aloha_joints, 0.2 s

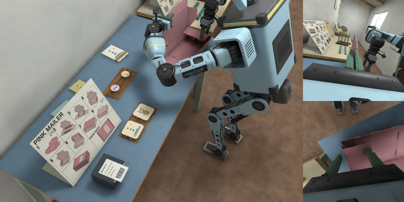R joints 120 37 -103 129 -94 72 -89, 365 -100 891, 0 14 -99, -1 99 14, 74. L joints 86 48 -58 99 -30 47 -70, 521 84 1077, 1 -100 -1, -100 -2 8, 3. Torso joints 409. Base. Camera -253 1346 2041, 38 -52 -77, -81 -59 0
[1.496, 0.835, -1.012, 1.729, -0.523, 0.813, -1.224, 0.02, 2.096, 0.654, -1.793, 2.252, -1.648, 1.260, -1.553, 0.67, 0.409, 0.000, 0.000, 0.000]

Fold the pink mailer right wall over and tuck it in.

[1.497, 0.834, -1.012, 1.728, -0.525, 0.813, -1.223, 0.04, 2.098, 0.654, -1.791, 2.252, -1.645, 1.265, -1.554, 0.64, 0.408, 0.000, 0.000, 0.000]
